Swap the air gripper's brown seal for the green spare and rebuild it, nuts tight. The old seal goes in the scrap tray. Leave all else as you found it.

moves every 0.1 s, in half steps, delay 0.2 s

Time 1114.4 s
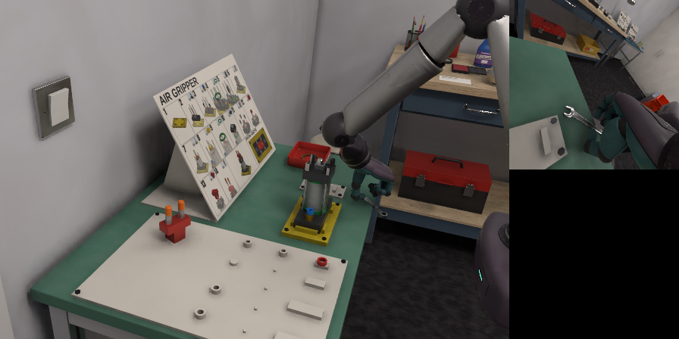C527 R580651501505600501593495536011t517528606i517565607m507543574r490540566l478539559e604532467

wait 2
R502502500
R502504500
R500506500
R500508500502498502500
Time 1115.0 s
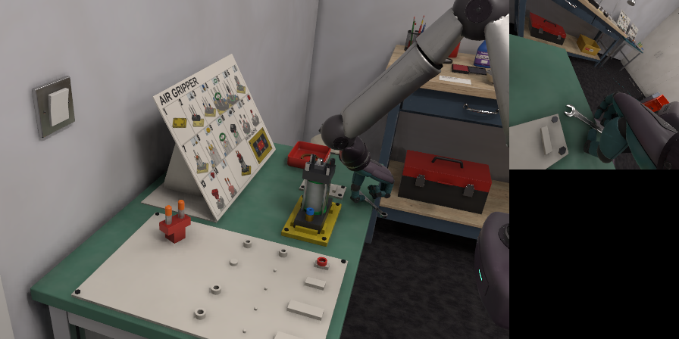C527 R580652501505600501593495536011t517528606i517565607m507543574r490540566l478539559e604533468

R500508500
R502508498
R502500500500500500500
R502498500
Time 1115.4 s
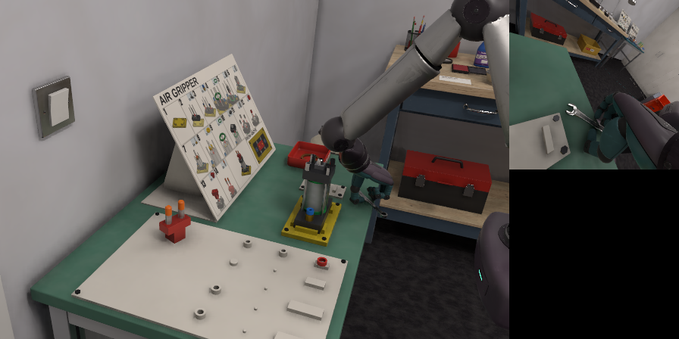C527 R580653501504600502593495537011t517528606i517565607m507543574r490540566l478539559e603533468

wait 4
Rt501501500i500499500
Rt501505500i501495500
Rt500505500
Rt500504500i501495500
Ri500495500
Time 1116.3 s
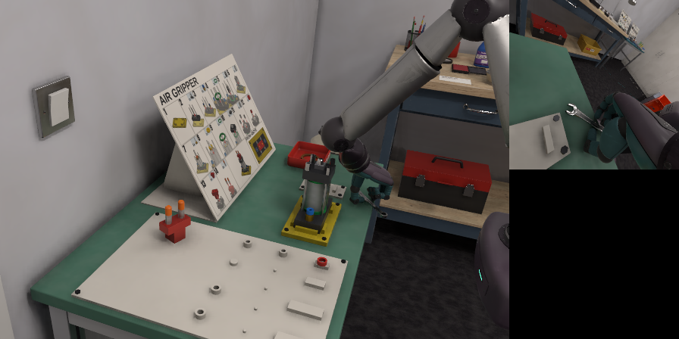C527 R580653501505600502593495537008t518531606i518563608m507543574r490540566l478539559e603533468

Rt500501500i500495500
Rt500497500i500495500
Ri501495500
Ri501495500
